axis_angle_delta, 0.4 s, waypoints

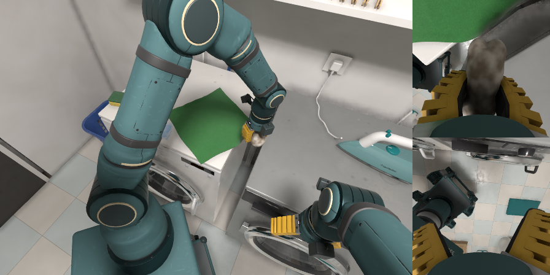R 425 -10 169, 0 0 -100, 87 -50 1, 87. L 481 322 104, 0 0 -100, 100 2 0, 32. Camera 179 -33 687, 19 55 -81, 95 -31 1

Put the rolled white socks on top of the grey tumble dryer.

right position: 0.0 0.0 0.0
left position: 6.5 -8.8 -1.0; rotation: -0.02 -0.01 -1.00 11.2; gripper: 3.0
